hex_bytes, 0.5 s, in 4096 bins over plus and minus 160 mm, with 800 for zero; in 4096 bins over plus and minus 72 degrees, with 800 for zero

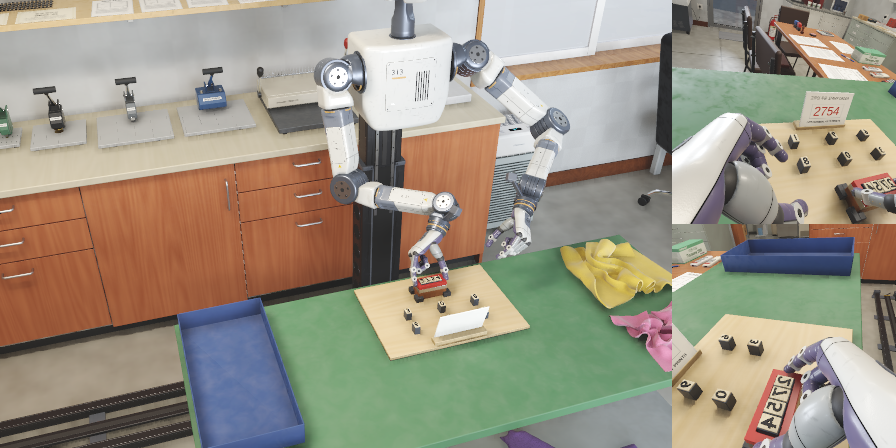R 254 1202 1546, 20 75 -63, -95 0 -30, 53, tips 16 0 125, 16 93 126, 7 45 63, -10 43 56, -22 42 51. L 438 1132 1589, -73 64 -23, -30 0 95, 28, tips 15 -17 124, 15 -76 126, 6 -43 74, -10 -40 66, -22 -39 59. Base. Camera 1260, 0 55 84, 100 1 0

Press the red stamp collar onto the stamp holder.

8448007B97FA80280A99C800800800800800800800800800800800800800800800800800800800800800B61800800800800800800800800800800800800800800800800800800
